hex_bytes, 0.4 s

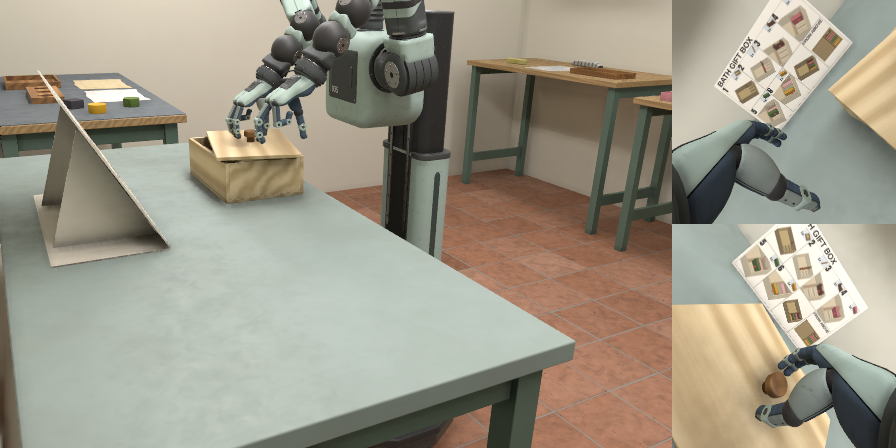R -188 299 1437, 0 100 0, -87 0 -49, 52, tips 12 7 105, 20 71 105, 6 72 105, -8 34 56. L -98 258 1217, 0 100 0, 88 0 47, 76, tips 12 5 104, 20 -84 105, 5 -83 105, -8 -34 56. Base. Camera 423, 1 34 94, 100 -2 0

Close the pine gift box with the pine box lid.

80B8067FE8008008006AA7FF82F8008017D68008017D18008008008008008008008008008000D8800800800800800800800800800800800800800800800
